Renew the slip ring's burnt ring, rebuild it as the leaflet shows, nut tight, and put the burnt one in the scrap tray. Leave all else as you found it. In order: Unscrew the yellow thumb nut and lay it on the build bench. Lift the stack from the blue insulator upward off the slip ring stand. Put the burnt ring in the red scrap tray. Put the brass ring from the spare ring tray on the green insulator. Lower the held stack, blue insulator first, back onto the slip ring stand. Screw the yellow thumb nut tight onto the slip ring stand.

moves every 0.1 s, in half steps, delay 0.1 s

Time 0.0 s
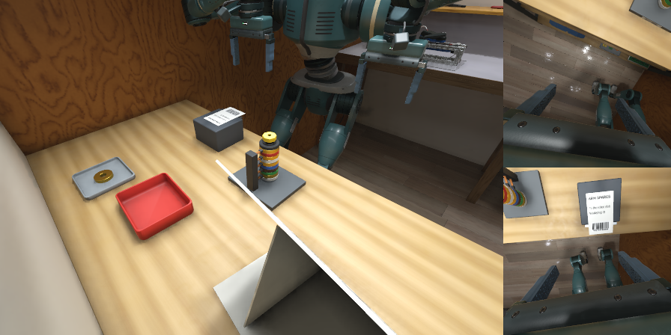C538 R500558441500600500421499561110e454526497 L580567400499600500420500560110e652502420

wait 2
L501500497500498500500
L504500492499496503500
L507500487499494504500
L510500484498492507500e518514509
L511502482499490509500e521514512
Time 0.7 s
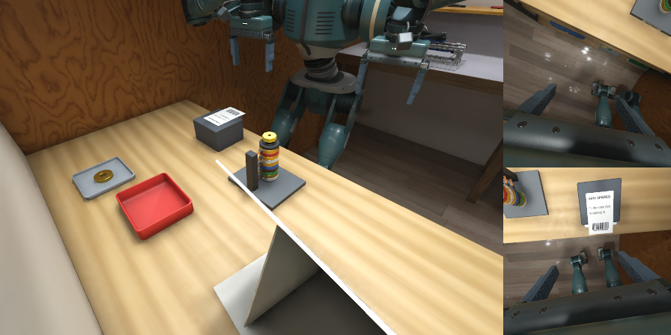C538 R500558442500600500421499561110e454526497 L581567399498600499419499558110e653504421

L512502479497488509500e523518514
L511504476497488511500e523526512
L511506474498486513500e524534511
L508510472498486515500e524540511
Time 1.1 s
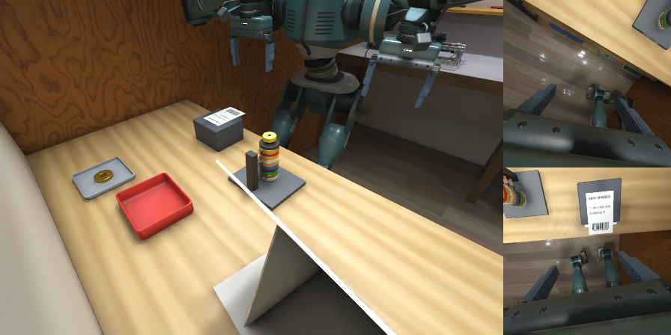C538 R500558442500600500421499561110e454526497 L584567394489599497414492551110e659510424

L506514473498486515500e521548508
L500516475499488517500e519554507
L494518475500488519500e514558504
L486520475500490519500e506560498
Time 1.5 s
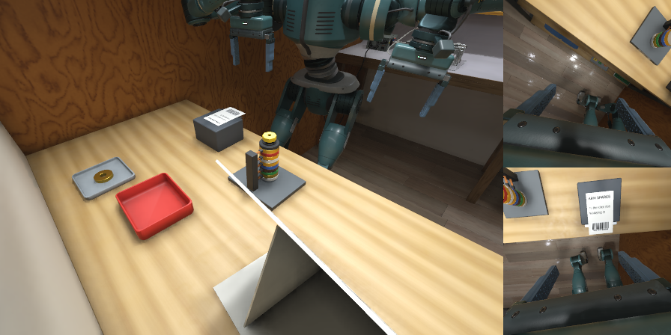C538 R500558442500600500421499561110e454526497 L584570388478597495411482542110e663521425

L474524477502492518500
L462524480502496518500e491564486
L452524481502498518500e485556484
L438518484500502519500e474556479
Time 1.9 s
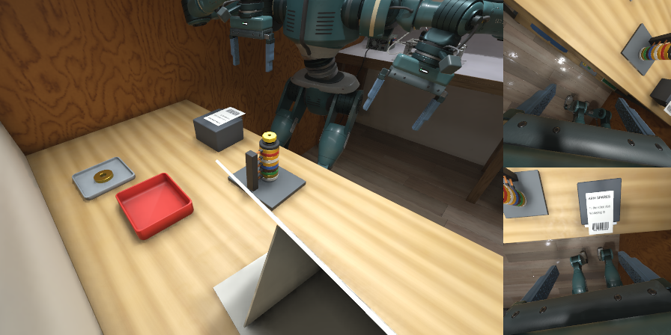C538 R500557441499600500421499561110e454526497 L578575384465594495413469538110e661534423

L427518489499504517500e464554471
L418512492497508516500e456544468
L411506496494512514500e447538464
L406500500493514511500e442528462
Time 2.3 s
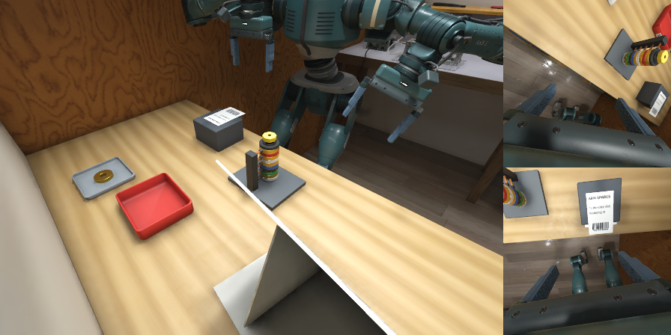C538 R500558442499600501421499561110e454526497 L562578382454589495419460542110e652545416

L403496503490516507500e435518460
L401490506487518506500e431508459
L404484509485518505500e429498461
L407480510482518502500e430488463
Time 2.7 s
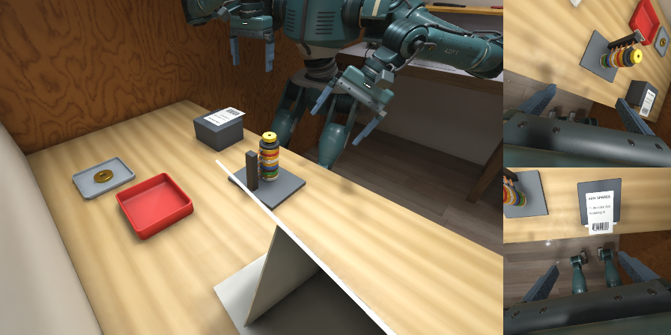C538 R500558441499600501421499561110e454526497 L545578382449586495426459553110e641547410

L412476513479518500500e431478467
L418474513479518498500e432472471
L424472513478518496500e438466475
L432470511476516497500e437462480
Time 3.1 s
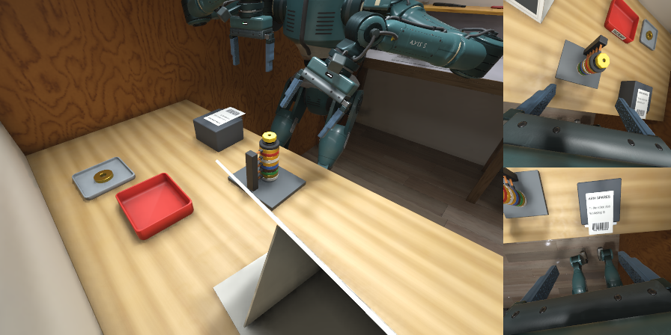C538 R500558442499600500421499561110e454526497 L524572385448585489434469569110e623541401

L440470510476514497500e443458484
L449472510476514497500e455458489
L454474506478512496500e453458491
L461476504480510496500e463464495
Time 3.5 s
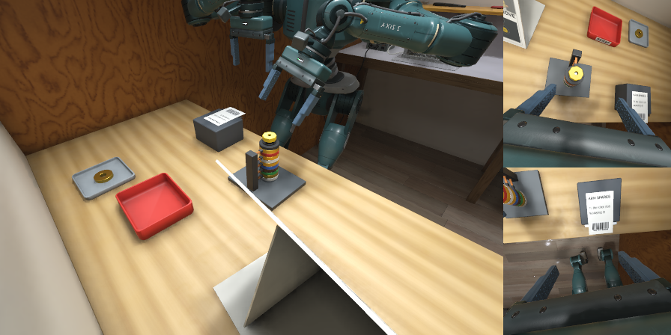C538 R500558442499600501421499561110e454526497 L513567387449584481441482579110e614535399

Re500500500 L470478503482508495500e468466497
L475480501484506497500e477468499
L482486502487504498500e479474500
L485488500491504499500
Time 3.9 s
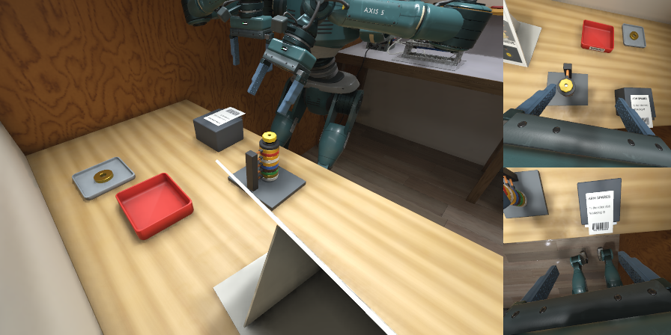C538 R500558442499600501421499561110e454526497 L505562387450582472446496584110e606526398

L494492500496502499500
L497496499497500499500
hold
hold
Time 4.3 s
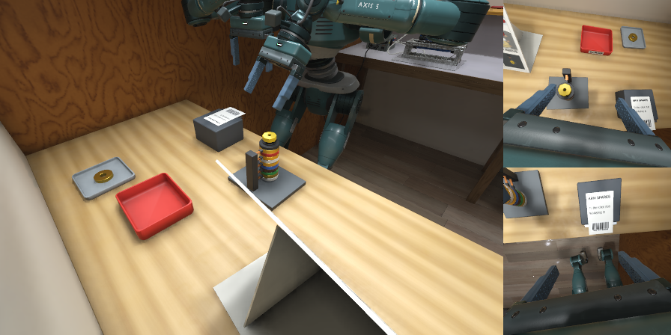C538 R500558442499600500421499561110e454526497 L504560387451582470447499585110e605525398

hold
B500501501
B503504503
B507510508
B511517513
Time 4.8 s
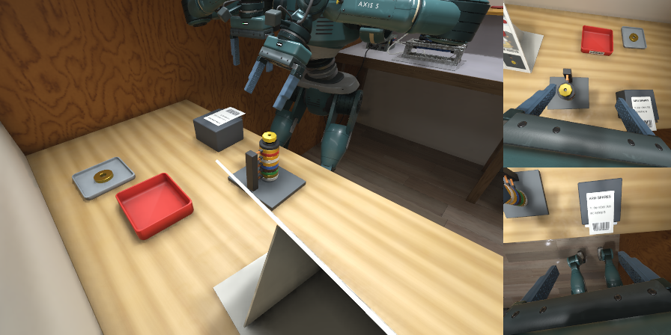C538 R500557440500600500420499560110e455526494 L505560386451582469446500584110e607525397

B514524517
B517529521
B520533524
B521535526
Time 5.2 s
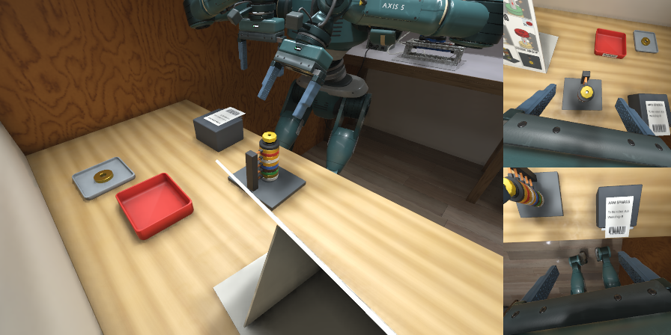C538 R508558428500600500418499557110e459526481 L515560374453582467443500582110e615525390

B522537527
B521536527
B521535526
B519532524
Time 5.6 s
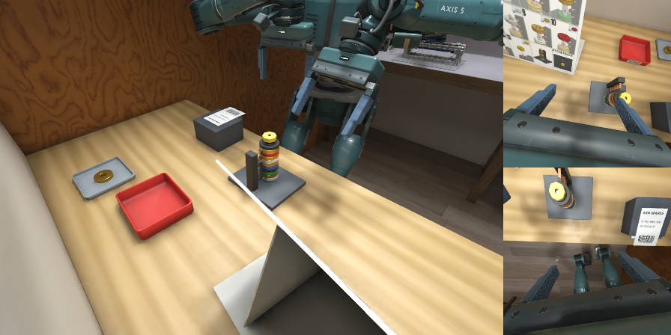C538 R522558407499600500414499550110e470526456 L533560354455582464436499577110e632525378

B517528521
B513522517
B510516512
B506510507
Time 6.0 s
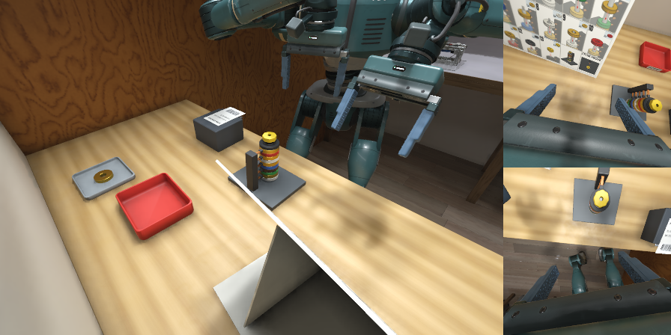C538 R534558391499600501411499545110e479526437 L549560339457582461432499573110e646525369

L498500502
hold
hold
hold
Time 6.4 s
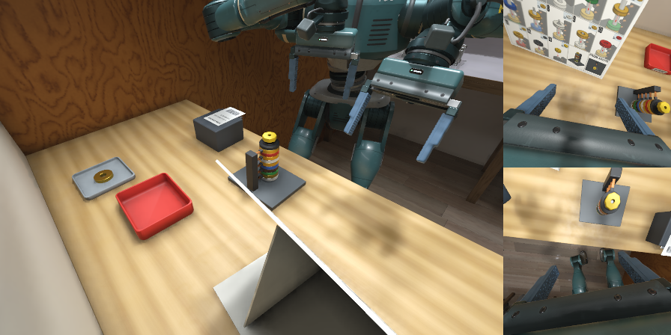C538 R537558389499600500410499544110e481526434 L552560336458582460431499572110e649525367

hold
E496500
E478499
E447498
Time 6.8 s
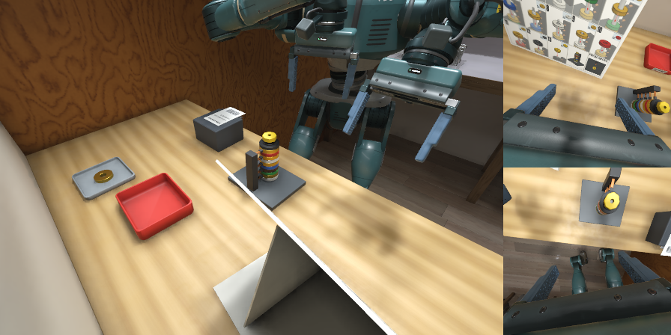C538 R537558389499600500410499544110e481526433 L552560336458582460431499572110e649525367

E412497
E383497
E369496
E372496
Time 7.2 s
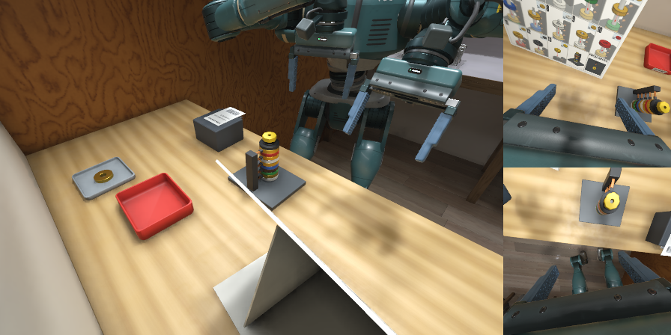C538 R537558389499600500410499544110e481526433 L552560336458582460431499572110e649525367

E392497
E425498
hold
hold
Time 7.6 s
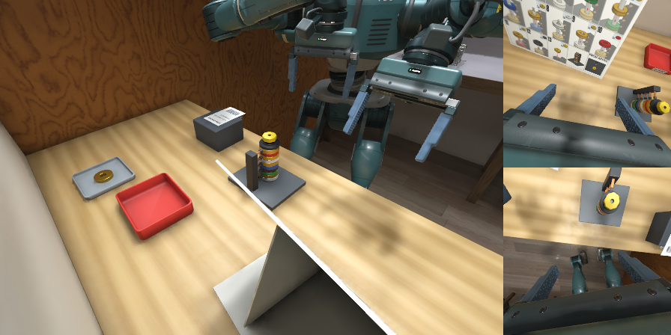C538 R537558389499600500410499544110e481526433 L552560336458582460431499572110e649525367

hold
hold
hold
hold
R498500499500502500460 L500502500500500500460
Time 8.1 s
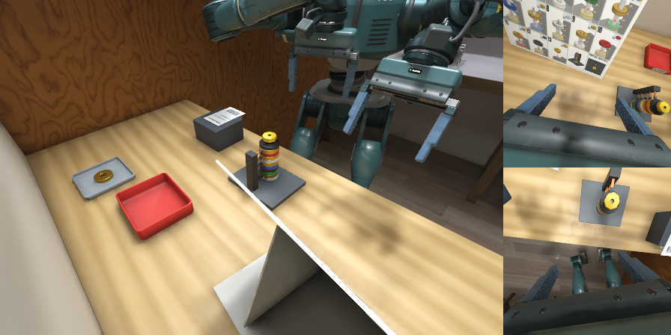C538 R537558389499600500410499544110e481526433 L552560336458582460431499572110e649525367

R494504498500512500460e493490507 L501512498500500500460
R488506493500522500460e490476510 L504528495500500500460
R483508493500530500460e488470513 L507548490500500500464
R480508490500536500460e487474515 L509562487
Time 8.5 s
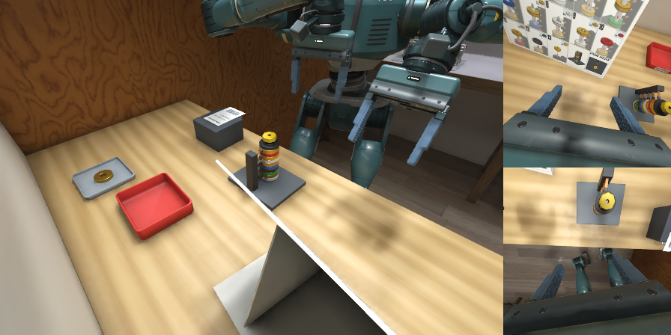C538 R535559388499600500417499556080e479522435 L553566335458582460431499572081e650528367

R480510490500538500467e489486512 L508554489
R480508490500538500500 L506536492
R480510490500538500500 L502518497
R478510489500538500500
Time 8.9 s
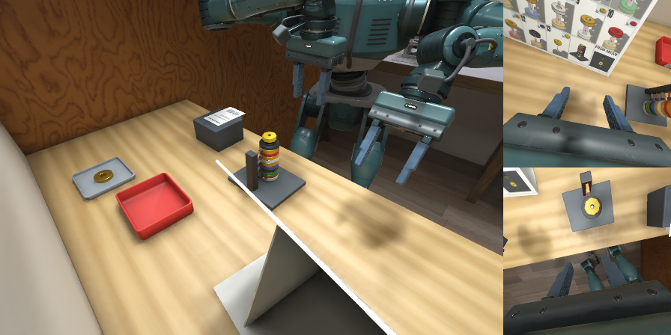C538 R531560386499600501433499574048e478520437 L554574334458582460431499572063e651531368

R480510490500538500500
R479508492500538500500 L500498500
R479510492500538500500
R480510490500538500500
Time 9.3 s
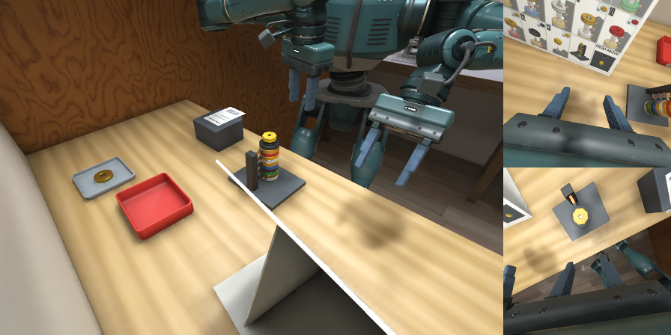C538 R526563383500600501459499591047e476522438 L554574334458582460431499572063e651531368

R480510490500538500500
R480510490500536500500
R480512490500536500500
R480512490500538500500
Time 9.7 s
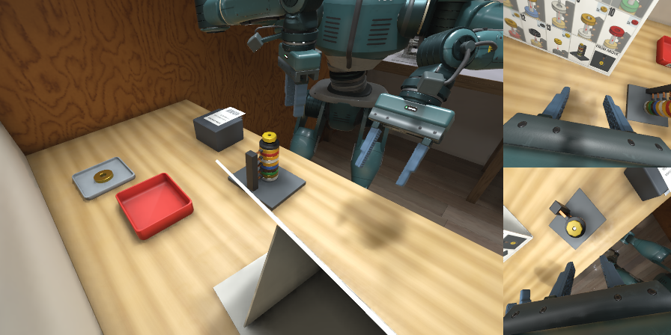C538 R522565382500600501481499598047e475522439 L554574334458582460431499572063e651531368

R480510490499538502500
R481508491499538502500
R481508491500538500500
R481508491500536500500
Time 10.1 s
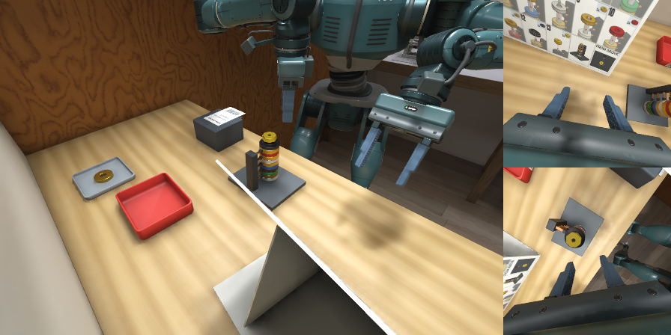C538 R518567379500600501513499599047e474523440 L554574334458582460431499572063e651531368

R480510493500536500500
R480510493500536500500
R480510493500534500500
R483508493500530500500
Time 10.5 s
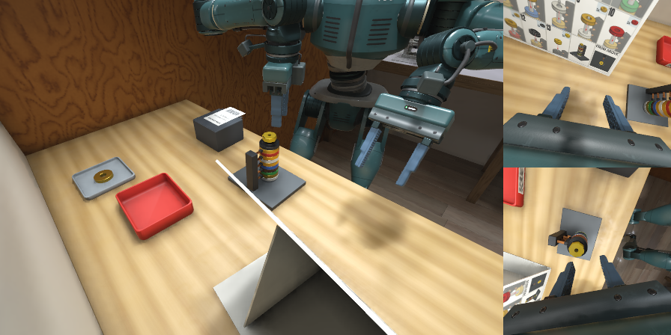C538 R514569378500600501535499594047e474524441 L554574334458582460431499572063e651531368

R491506496
R497502498500506500500
hold
hold
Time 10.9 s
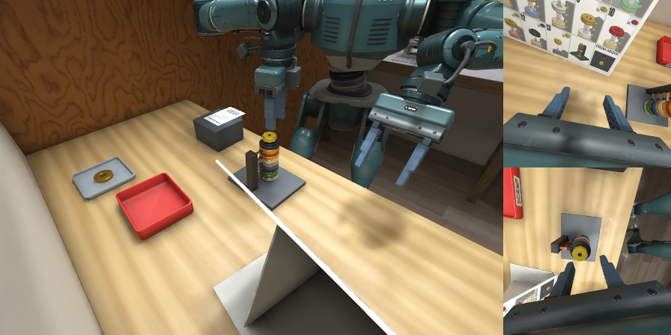C538 R512570377501600501545499589047e473525441 L554574334458582460431499572063e651531368

R498504499499510502500
R495510496499520502500
R491516496500528500500
R489518495500532500500
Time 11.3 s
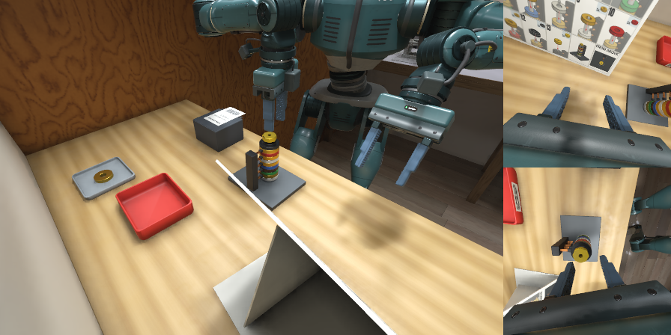C538 R511571377500600501556499583047e473525441 L554574334458582460431499572063e651531368

R489518495500534500500
R492518494500534500500
R494520495498530499500
R495522496498522499500
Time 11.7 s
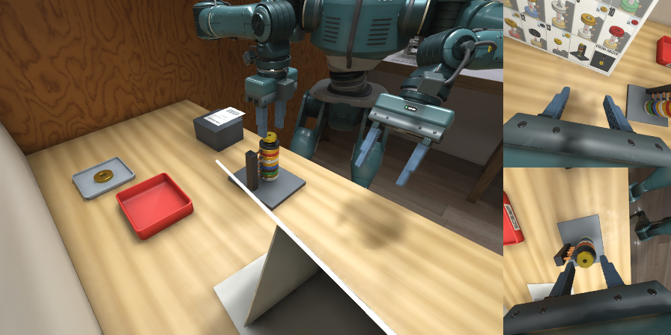C538 R509575376500600501572499569047e473527441 L554574334458582460431499572063e651531368

R494522498500512500500
R496520499500508500500
R500512500500526500500
R500504500500552500500
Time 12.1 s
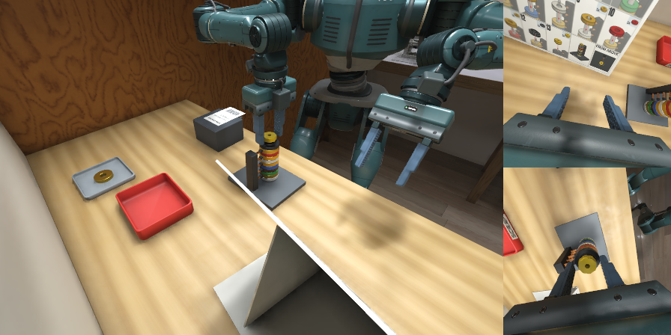C538 R508579375501600500582499558047e472529441 L554574334458582460431499572063e651531368

R500500500500576500500
R500500500500594500500e500492500 Le500502500
R500500500500602500500
R500498500500602500500
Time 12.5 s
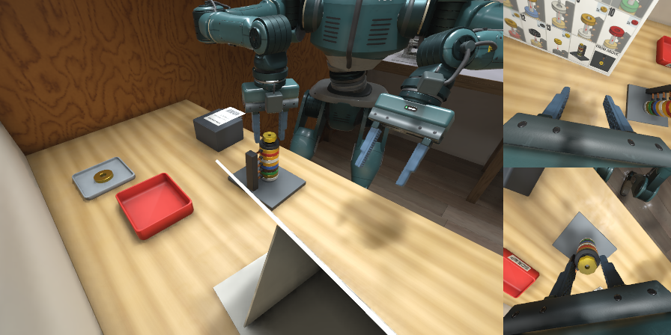C538 R508579375501600500600499508047e473529441 L554574334458582460431499572063e651531368

R500500500500602500500
R500500500500604500500
R500500500500604500500
R500500500500604500500
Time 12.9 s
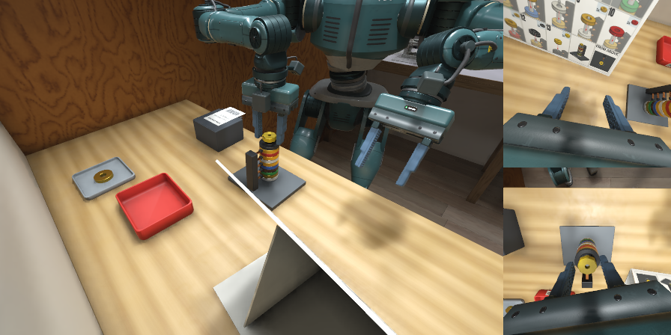C538 R508579376501600499579499439047e473528441 L554574334458582460431499572063e651532368

R500500500500604500500
R500500500500604500500
R500500500500602500500
R500500500500600500500
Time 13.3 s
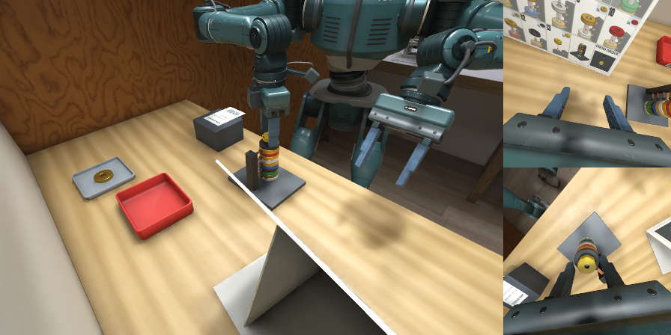C538 R508579376500600499516499401047e473529441 L554574334458582460431499572063e651532368

R500500500500588500500
R500500500500570500500
R500500500500540500500
hold
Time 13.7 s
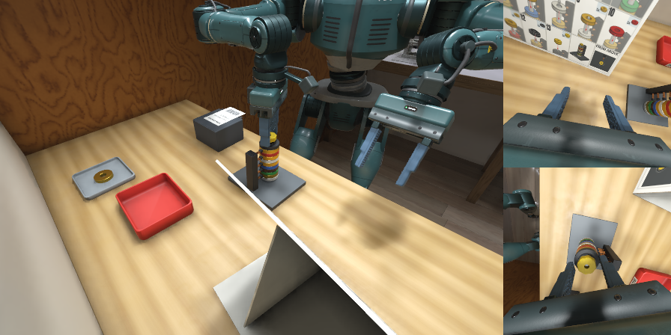C538 R508579376499600499458499409047e473529441 L554574334458582460431499572063e651532368

hold
R500502500500500500460
R500502500500500500460
R500500500500500500460
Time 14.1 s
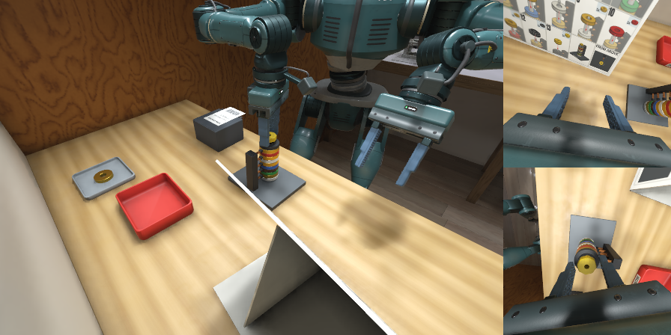C538 R509579376499600499457499410041e473529441 L554574334458582460431499572063e651532368

R500500500500500500463
hold
hold
R500498500500494500500
R498498499500472500500
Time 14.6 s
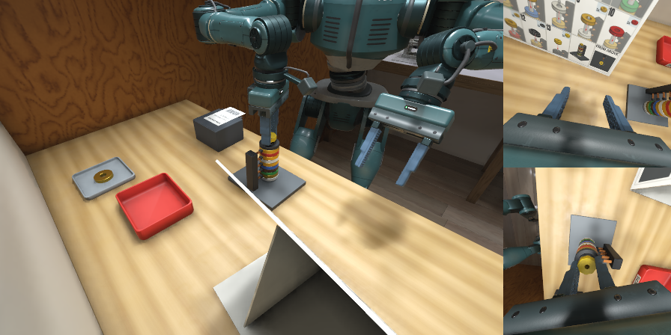C538 R509579376499600499458499409029e473529441 L554574334458582460431499572063e651532368

R498498499500446500500
R498498499500420500500
R500498500500402500500
R500498500500394500500
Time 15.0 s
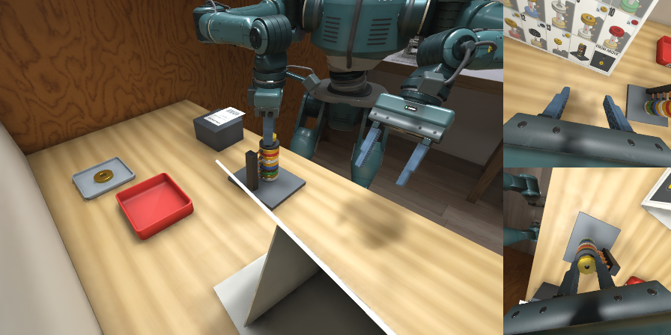C538 R508579376500600499491499400029e473529441 L554574334458582460431499572063e651532368

R500498500500392500500
R500498500500392500500
R500498500500392500500
R500498500500392500500
